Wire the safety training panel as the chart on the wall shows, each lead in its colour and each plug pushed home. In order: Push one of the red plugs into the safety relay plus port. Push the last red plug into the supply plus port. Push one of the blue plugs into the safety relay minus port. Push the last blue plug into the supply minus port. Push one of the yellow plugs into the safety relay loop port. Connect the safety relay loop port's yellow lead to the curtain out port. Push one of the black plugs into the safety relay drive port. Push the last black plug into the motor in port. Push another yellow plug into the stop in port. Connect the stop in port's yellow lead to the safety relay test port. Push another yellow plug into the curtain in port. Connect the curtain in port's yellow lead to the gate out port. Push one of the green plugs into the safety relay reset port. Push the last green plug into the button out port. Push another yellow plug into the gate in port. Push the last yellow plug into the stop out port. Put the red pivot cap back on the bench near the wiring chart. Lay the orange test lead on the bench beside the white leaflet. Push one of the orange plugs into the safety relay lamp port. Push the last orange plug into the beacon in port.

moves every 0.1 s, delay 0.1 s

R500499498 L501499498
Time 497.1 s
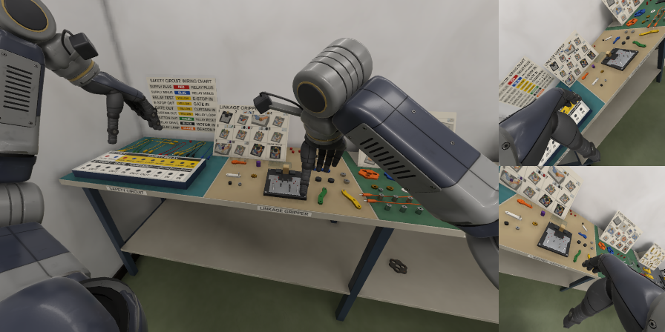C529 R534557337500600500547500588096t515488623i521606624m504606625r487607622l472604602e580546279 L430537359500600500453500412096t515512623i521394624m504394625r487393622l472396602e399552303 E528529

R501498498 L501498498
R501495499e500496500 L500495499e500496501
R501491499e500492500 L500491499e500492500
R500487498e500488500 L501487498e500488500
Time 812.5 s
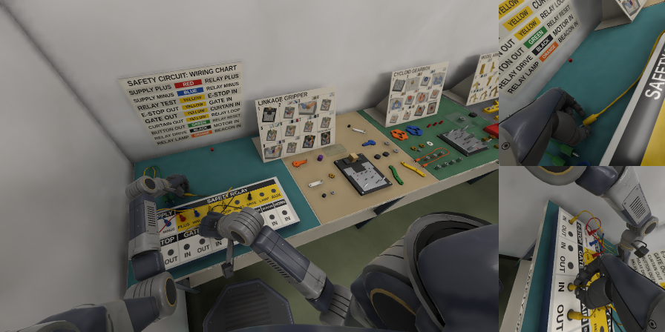C552 R472658300504598520402500518004t515537623i524553625m506561625r490541559l478540554e555635247 L430674350510600499480501402008t515470625i515436626m506457574r490460566l479461559e444632254 E489552

R499471500499501501500t500493501i500510499m500503500 Lt500495500i501509499
R499474502496505503500i499504500r500500502l500500503 Lt500495500i501509499
R500483505493510506500r500500502 Lt500498499i501504499
R500487510491512508500r500500502 Lt500494498i501508497m500500499r500499499l500500499
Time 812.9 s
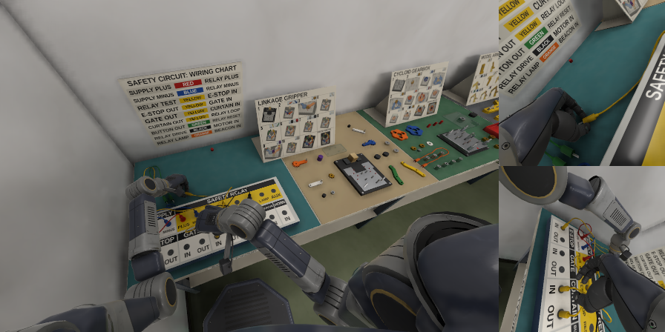C552 R472647301502598518402498521022t514529624i524566625m506566625r490541562l478540557e552635252 L430674350510600500481501402002t515465625i515441627m506457574r490460566l479461559e444632253 E489552

R499488514490513508500r500500502l501500501 Lt501491497i502511496m500500497r500500497l500500497
R498489520491513508500r500500502 Ll501500497
R496490524491512508500t501499500 Lt501491497m500500497r500500497
R496490529491512508500r500499501l500499501 Lm500500497r500500497l501499498
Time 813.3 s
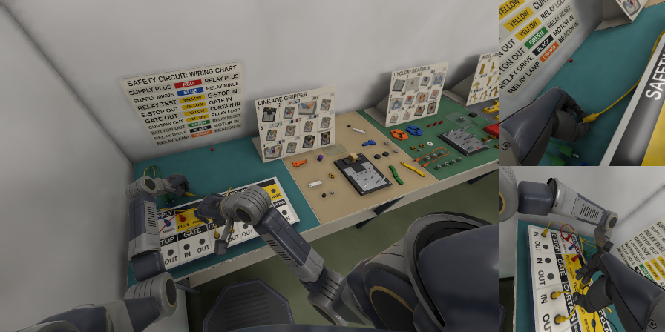C552 R470641308490600503410490543023t515528624i524566626m506566625r490541564l479540558e549635258 L430674350510600499481501402001t515465624i516442626m506457572r490460563l479461557e444632253 E489552

R495490533491513508500r500499501 L501504497m500500497l500500498
R494490536491513508500 L501496496m500500497r500500497l500500498
R494490537491512508500r500500501 L502487497499499498500m500500497l500500498
R495490537491512508500 L503475499501494493500m500500497r500499497l500499498
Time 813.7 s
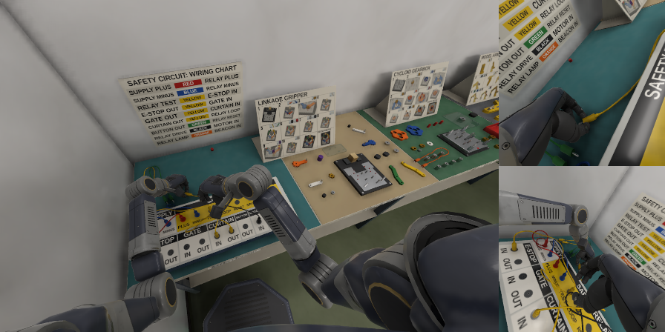C552 R468638321479598492420488559024t515527624i524566626m506566625r490540565l478539559e546634265 L430674349510600498480500402001t515465624i516442626m506456569r490460561l479460555e444632253 E489552

R495491537491513508500 L504468500501491488500
R496492535492513508500 L507469500500490486500m500500497r500499498l500499498
R496493532492513508500 L509472501501489486500
R496494529491513508500 L512476501501489486500
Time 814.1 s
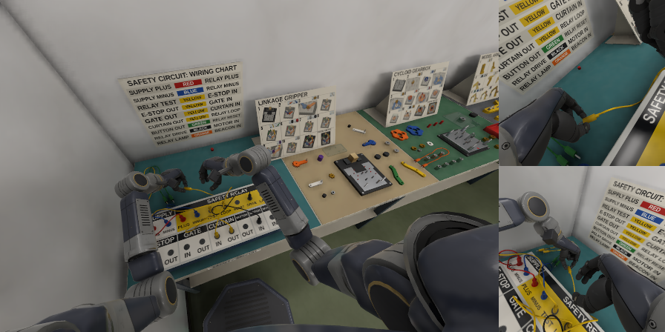C552 R465633337465592484434489575024t515527624i524566626m506566625r490540566l478539559e541631275 L433662349525597502493503400001t515465624i516442626m506456565r490459558l479459552e444632253 E489552

R497496525491512508500 L513479501501489486500m500499498r500499499l500499499
R498498519491512508500 L515483502501489486500
R499499514491513508500 L517486502501490486500
R500500509492513507500 L518489502501489486500r499499499
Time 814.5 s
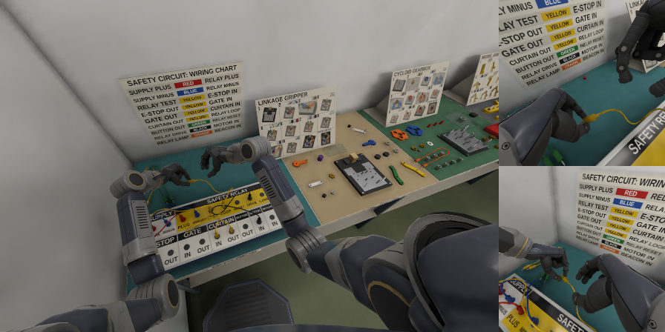C552 R462631349451584478451494587024t515527624i524566626m506566625r490540566l478539559e539629280 L439652351544589509511505401001t515465624i516442626m506455563r490458556l478458551e446632252 E489552

R501501504492512507500 L519493503501489486500
R501501501495507505500 L519496503501489486500
L518498502501490487500
L512500501501494492500
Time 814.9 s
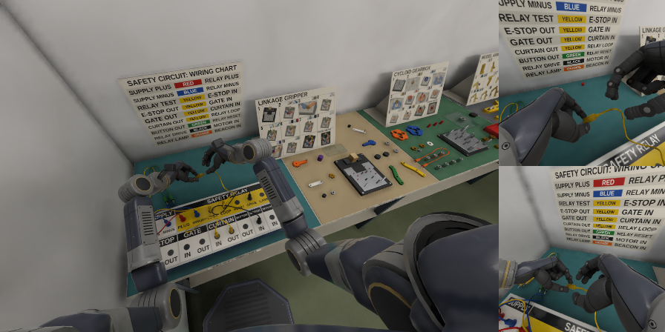C552 R462631352439576478466500594024t515527624i524566626m506566625r490540566l478539559e539629279 L448648353560577519528502404001t515465624i516442626m506455562r490458556l478458551e448633247 E489552

hold
hold
hold
hold
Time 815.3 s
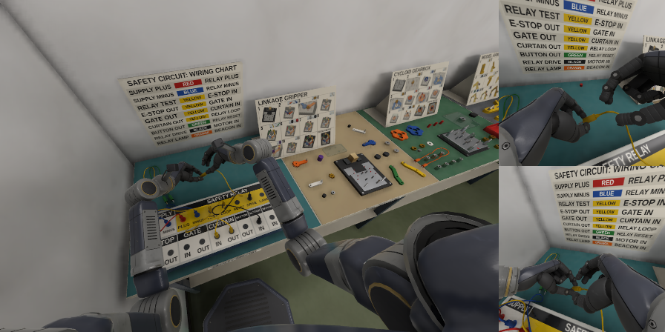C552 R462632352439576478466500594024t515527624i524566626m506566625r490540566l478539559e539629279 L451648353564573523533500406001t515465624i516442626m506455562r490458556l478458551e448634245 E489552

hold
L501499498
hold
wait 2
R501506504499504503500
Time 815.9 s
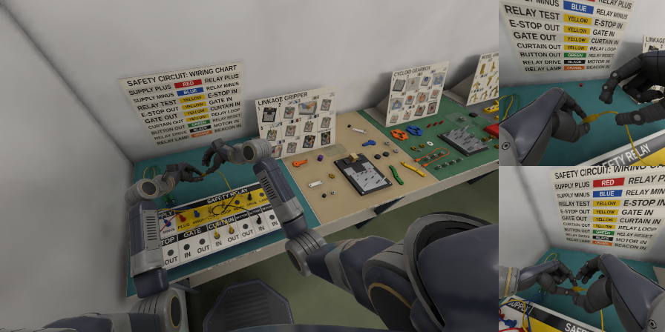C552 R462632352439576478466500594024t515527624i524566626m506566625r490540566l478539559e539629279 L451648353564573523533500406001t515465624i516442626m506455562r490458556l478458551e448634245 E489552

R501513509498506505500
R500516507498506505500
R498517504499505505500
R496518500 Lt502490497r500499500
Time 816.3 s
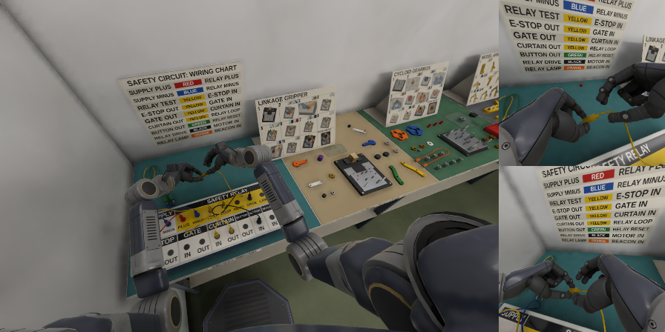C552 R461637355433572481474500596024t515527624i524566626m506566625r490540566l478539559e539630276 L451648353564573523533500406001t515465624i516442626m506455562r490458556l478458551e448634245 E489552

R495518498
R493516497
R493512497t500503500i500495500m500496500
R496507497t500504500i500494500m500495500
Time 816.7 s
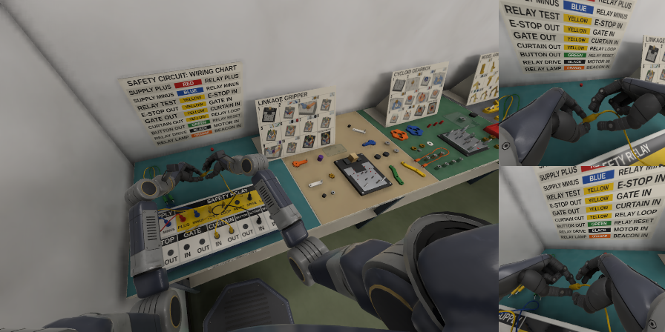C552 R458645355431571482475500597024t515527624i524566626m506566625r490540566l478539559e540631274 L451648353564573523533500406001t516465624i516442626m506455562r490457556l478458551e448634245 E489552

R498503498i500494499m500495500
Rt500503500i500494499m500495500
Rt500503500i500499500m500495500
Rt499503500m500495500
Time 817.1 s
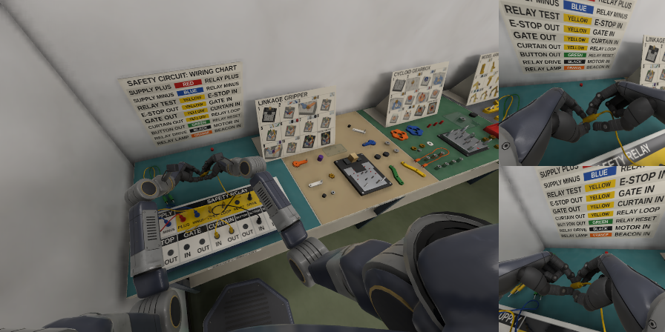C552 R458646354432571482475500597013t516532624i524559625m506559625r490540566l478539559e540631274 L451648353564573523533500406001t515465624i516442626m506455562r490457556l478458551e448634245 E489552

Rt499503500m500495500
Rt500503500m500495500
Rt500504501m500495500
Rm500495500
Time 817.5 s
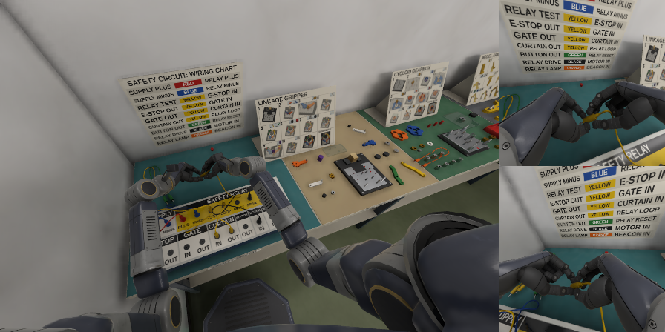C552 R458646354432571482475500597007t515535624i524560626m506553626r490540566l478539559e540631274 L451648353564573523533500406001t515465624i516442626m506455562r490457556l478458551e448634245 E489552

Rt500503500m500494500
Rt500505498i499496499m500497498
Rt501512496i499492498m499495497r500500498l501500499
Rt501514495i499491497m499495496l501500498
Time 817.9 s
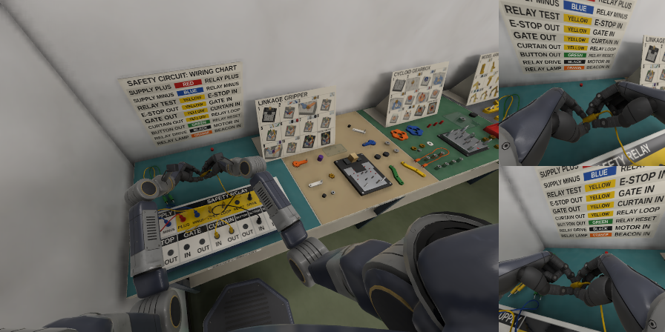C552 R458646354432571482475500597001t515538624i524560626m506549625r490540566l479539559e540631274 L451648353564573523533500406001t516465624i516442626m506455562r490457556l478458551e448634245 E489552

Rt501508497i499495498m500501499
Rt501497499i499502499m501511500r500500501l500500501
Rt501489501i500506500m501517502
Rt500488501i500506500m500516502
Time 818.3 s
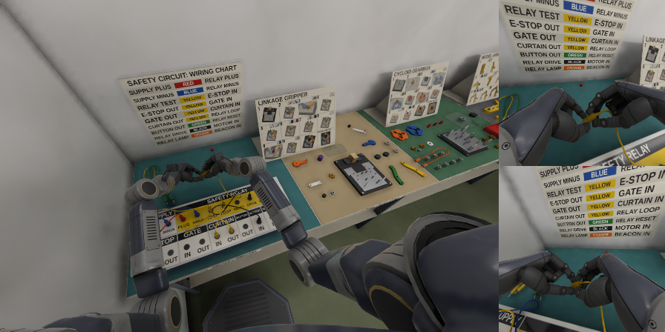C552 R457646354432571482475500597009t515535624i524562625m507557624r490540565l479539559e540631274 L451648353564573523533500406001t516465624i516442626m506455562r490457556l478458551e448634245 E489552

Ri500505500m500510501r500500501
Rt500497500i499502500m500504500
Rm500501500
R500499499
hold
R499499499
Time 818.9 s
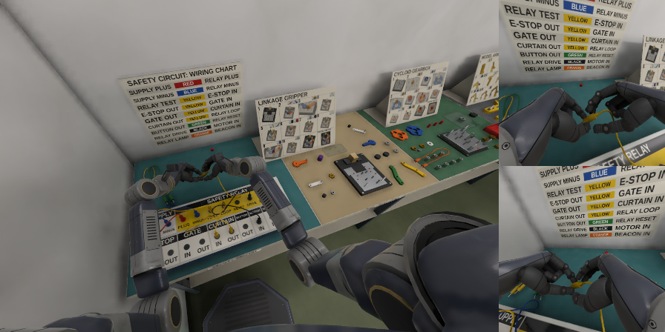C552 R457646354432571482475500597025t515527624i523567625m506567626r490540566l479539559e540631274 L451648353564573523533500406001t516465624i516442626m506455562r490457556l478458551e448634245 E489552

R499498499
hold
hold
Rt500505500i500496500m500495500
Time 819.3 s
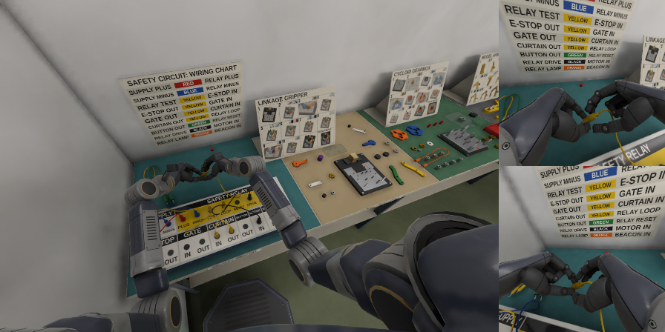C552 R457646354432571482475500597025t515527625i523567625m506567626r490540566l479539559e539631274 L451648353564573523533500406001t516465624i516442626m506455562r490457556l478458551e448634245 E489552

Rt500506500i500495500m500494500
Ri500495500m500494500
Rt500505500i500495500m500494500
Rt500505500i500495500m500494500
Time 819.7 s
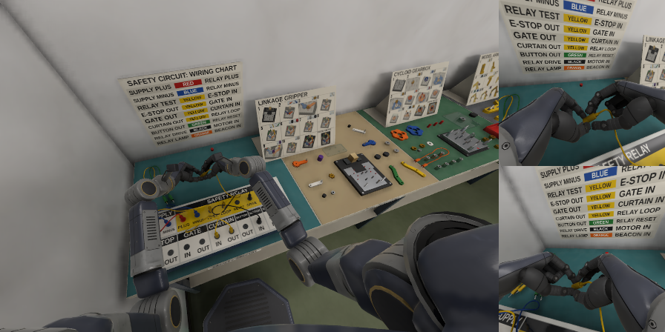C552 R457646354432571482475500597013t515533625i523562625m506561626r490540566l479539559e539631274 L451648353564573523533500406001t516465624i516442626m506455562r490457556l478458551e448634245 E489552

Rt500505500i500495500m500494500
Rt500505500i500499500m500494500
Rt500504499i500497499m500497499
Rt501512496i499492498m499493497r500500498l500500498
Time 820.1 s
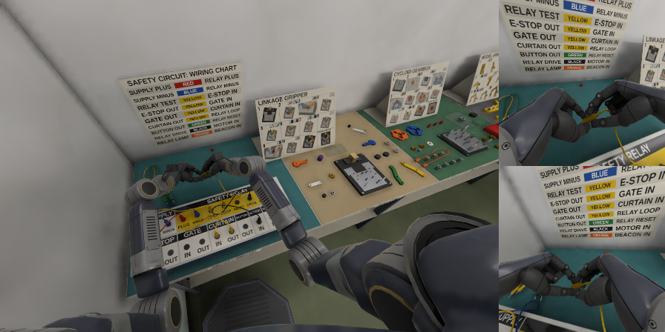C552 R457646354432571482475500597006t515536625i524559626m507555627r490540566l479539559e539631274 L451648353564573523533500406001t516465624i516442626m506455562r490457556l478458551e448634245 E489552

Rt501515495i499490498m499492496r500500497l501500497
Ri498491497
Rr500500497l501501497
Rt501514495r500500497
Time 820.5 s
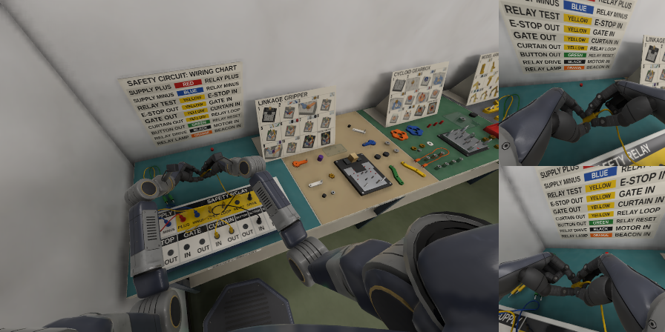C552 R457646354432571482475500597001t515538625i525558626m506551625r490540563l479539557e539631274 L451648353564573523533500406001t516465624i516442626m506455562r490457556l478458551e448634245 E489552

Ri498490497m500496498l500500498
Rr500500497l500500498
Rt501515495l500500498
Rm500495498r500501497l500501498
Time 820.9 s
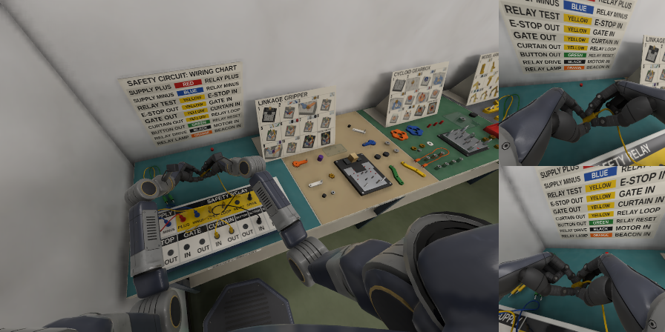C552 R457646354432571482475500597001t515539624i525558626m506551625r490540560l479540554e540631274 L451648353564573523533500406001t516465624i516442626m506455562r490457556l478458551e448634245 E489552

Rm500495497l500501498
Rt501516494i497489496
hold
Rt501509496i498494497m500500499r499500501l500500501
Rt500498499i499502499m500509501r500498503l501499505
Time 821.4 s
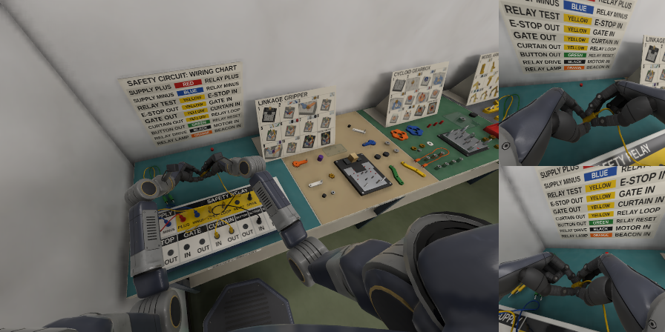C552 R457646354432571482475500597001t516539624i525558626m506550624r491541557l479541552e540631274 L451648353564573523533500406001t516465624i516442626m506455562r490457556l478458551e448634245 E489552

Rt499490500i500508499m500515501r500500505l500499504
Rt499488500m500515501r500500505
Rt499490501i499506500m500513501r500500503l500500502 Lt499491497
Rt500496500i499502500m500504500r500500502
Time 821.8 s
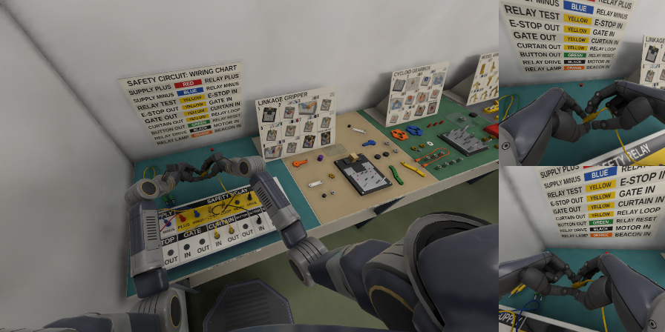C552 R457646354432571482475500597018t515531624i524565625m506563625r490540562l478540556e539631274 L451648353564573523533500406001t516465624i516442626m506455562r490457556l478458551e448634245 E489552

Rm500500501r500500502l500500502
Rm500498500r500500503l500500502
R500499499
Rr499500503
R500498498l501499501
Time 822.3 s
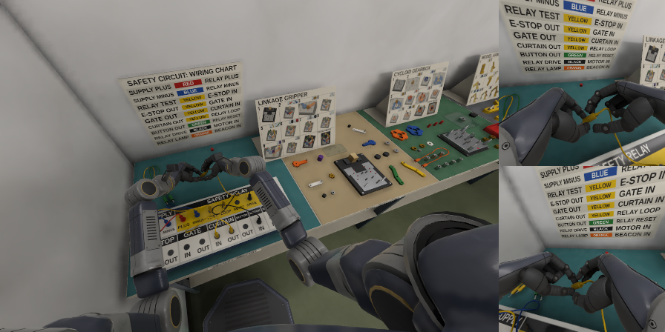C552 R457646354432571482475500597024t515527624i524567625m506567625r490540566l478540559e539631274 L451648353564573523533500406001t515465624i516442626m506455562r490457556l478458551e448634245 E489552

Rt500503500i500496500m500496500r500501500
R500499499t500504500i500495500m500495500
Ri500495500m500495500r500500499
Rt500503500i500495500m500495500
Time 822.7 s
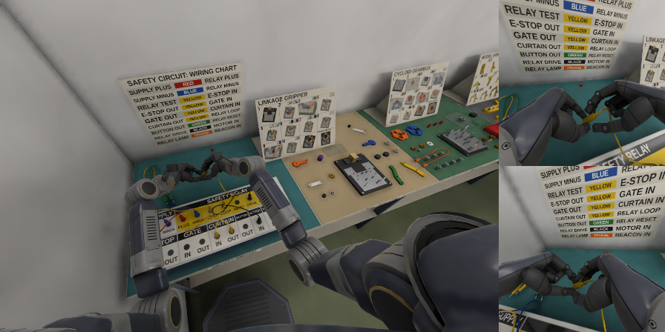C552 R457646354432571482475500597018t515530624i524563625m506563625r490541567l479539560e539631274 L451648353564573523533500406001t515465624i516442626m506455562r490457556l478458551e448634245 E489552

Rt500503500i500495500m500495500
Rt500503500i500495500m500495500
Rt500503500i500494500m500495500
Rt500504501i500499500m500495500
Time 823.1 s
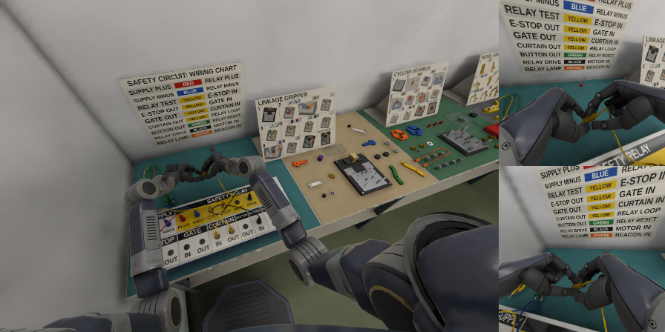C552 R457646354432571482475500597010t515533624i524558626m506558625r490540566l479539560e539631274 L451648353564573523533500406002t515465624i516442626m506455562r490457556l478458551e448634245 E489552

Rt500504500m500499499
Rt500506498i499494498m500496498r500500499 Lt502490497
Rt501512496i499491498m500493497r500500497l500500498
Rt501512496i498490498m499492497l501500497
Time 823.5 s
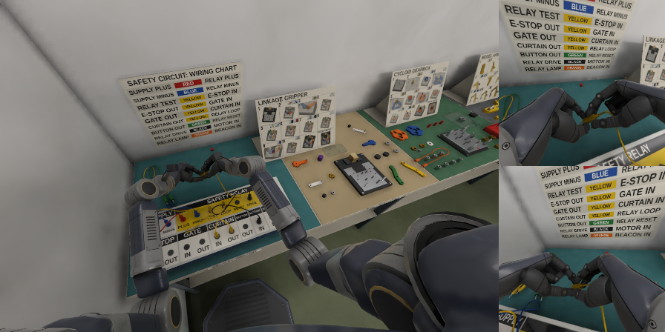C552 R457646354432571482475500597006t515535625i524557626m506556626r490540566l479539560e539631274 L451648353564573523533500406002t514465624i516442626m506455562r490457556l478458551e448634245 E489552

Ri498492497m499493497r500500497
Rr500500497l501501497
Rt502513496r500500497
Rr500500497l500500498
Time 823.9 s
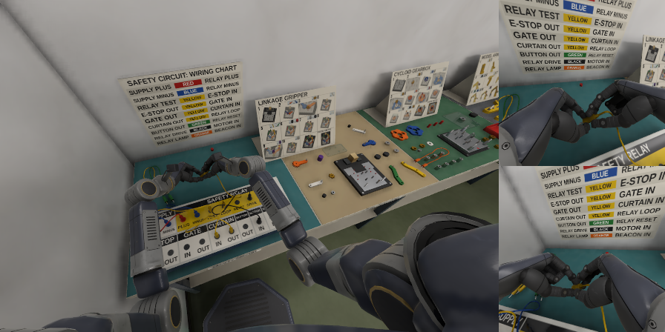C552 R457646354431571482475500597004t515535624i524554626m506554625r490540562l479539556e539631274 L451648353564573523533500406002t515465624i516442626m506455562r490457556l478458551e448634245 E489552

Rr500500497l500500498
Rt502514495l500500498
Ri498492497m500493497r500501497l500501498
hold
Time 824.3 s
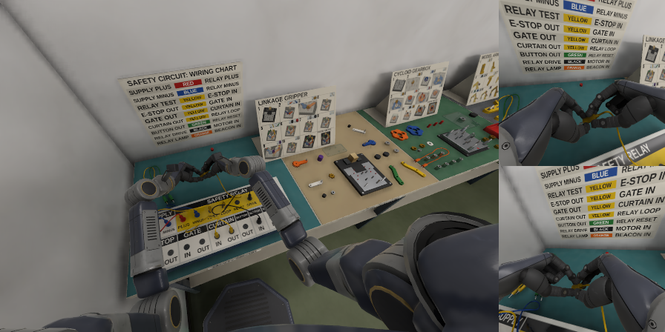C552 R457646354432571482475500597004t515535624i524555626m506554625r490540559l479540553e539631274 L451648353564573523533500406002t515465624i516442626m506455562r490457556l478458551e448634245 E489552

Rl500501499
Rt501515495i498491497r500501499l500501499 Lt502493498i501507498
Rm499492496 Lt500498499i500502499
Rr500501499l500501499 Lt500501500i500499500
Rr500501499 Lt500502500i500498500
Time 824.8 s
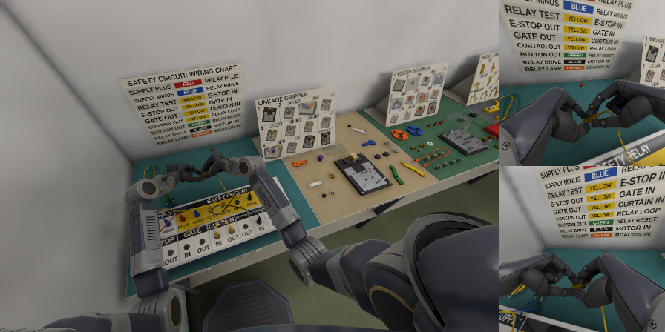C552 R457646354432571482475500597003t515536624i524554626m506554626r490541557l478541551e539631274 L451648353564573523533500406003t515466624i516442626m506455562r490457556l478458551e448634245 E489552

Rt502516495 Lt500503500i500496500
Rm500492496r499502499 Lt500504500i499495500
Rt502516494i498491496 Lt500505500i499493500m500501505r500502504l500502504
Rm500491495 Lt500503500i499496500m500501504r500501503l500501503
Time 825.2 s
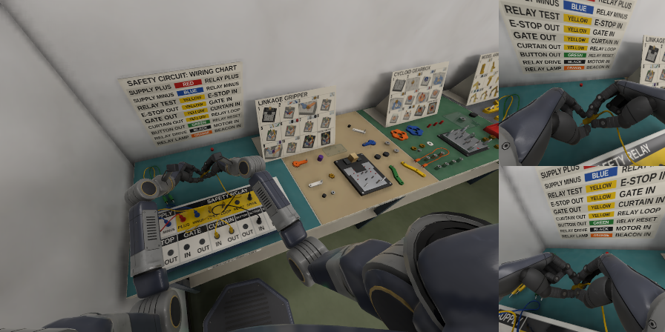C552 R457646354432571482475500597003t515536624i524554626m506554625r490543556l478542551e539631274 L451648353564573523533500406009t515470624i516437626m506455562r490457556l478458551e448634245 E489552

Lm500501508r500502507l501502506
Lm500500505r500500504l501500503
L500499499m500500503r500500504l500500503
L498497498m500500502r500500502l500500502
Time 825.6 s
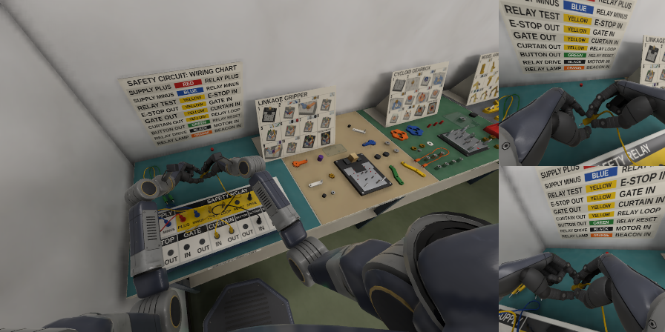C552 R457646354432571482475500597003t515536624i525553625m506554625r490543556l478542551e539631274 L451648353564573523533500406012t515472624i515434626m506457570r490459562l478460556e448634245 E489552

L495493497m500500502r500500502
R502495496503497498500 L491488495m500500502
R504492492506493495500 L489486494500499500500m500500502r500501501l501500501
R504492487508490493500 L492490494497494502500m500500502r500501501
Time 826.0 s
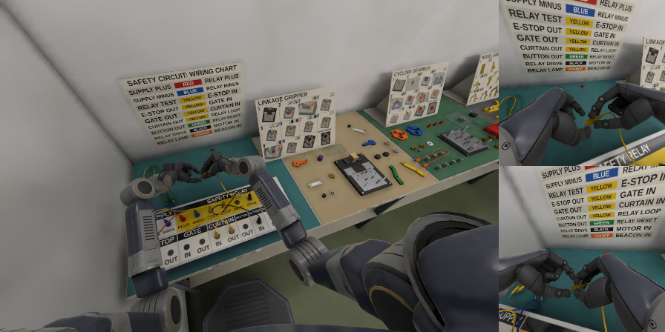C552 R457644353434573482471497596003t515536624i525553625m506554625r490543556l478542551e540631274 L448645352564573523534500406012t515472624i515434626m507457572r490459565l478460558e448634245 E489552

R503492482508488492500 L495495494495488505500
R502493476509487491500 L494497491494485506500r500500501l500501501
R501494473509487491500 L491497486494485506500
R500495469509488492500 L486496481494485506500
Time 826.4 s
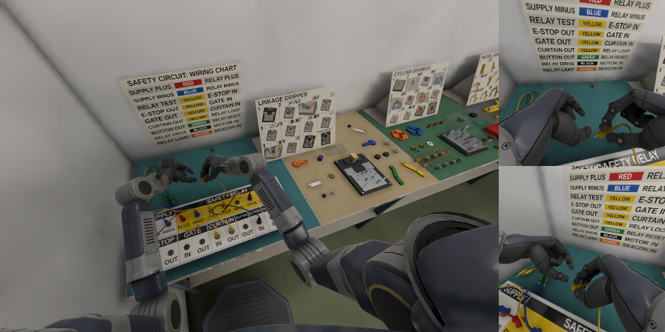C552 R459642345447583482454490588003t515536624i525553625m506554625r490543556l478542551e541632272 L444643349554579528551496414012t515472624i515434626m507457574r490460566l479461559e448634241 E489552

R499496468509488492500 L482496478494485505500
R499497466508487492500 L479495475494485505500
R499497465508487492500 L477495472494485506500
R500498465509488491500 L476496472494485506500
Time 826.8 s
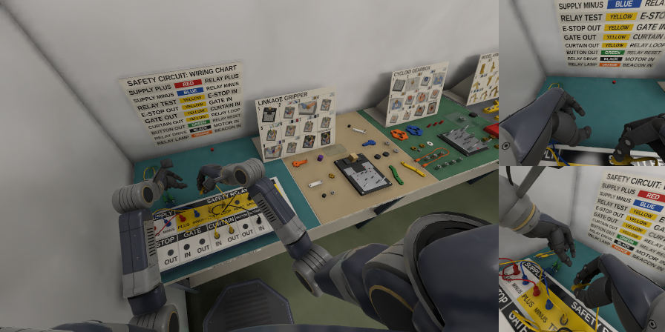C552 R459641333460590484439486578003t515536624i525553625m506554625r490543556l478542551e543633269 L436641340542585532568494427012t515472624i515434626m507457574r490460566l479461560e448635237 E489552

R499498465509488491500 L476496472493485506500
R499498466509488492500 L478496474493485506500
R499500467509488492500 L481497477494486506500
R499500469508487492500 L485498481493486506500
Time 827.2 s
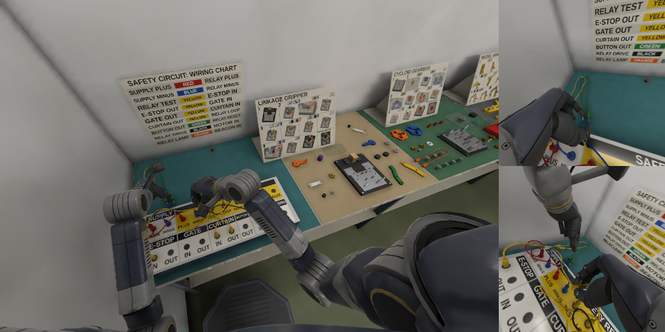C552 R459640316476597493422485561003t515536624i525553625m506554625r490543556l478542551e545634263 L423640327525592532585495448012t515472624i515434626m507457574r490460566l479461560e448635232 E489552

R499501472508487492500 L489499486493485506500
R499502474509488491500 L494500492494485506500
R499503477509488491500 L497501495494486505500
R499505480509488492500 L499501497496492503500
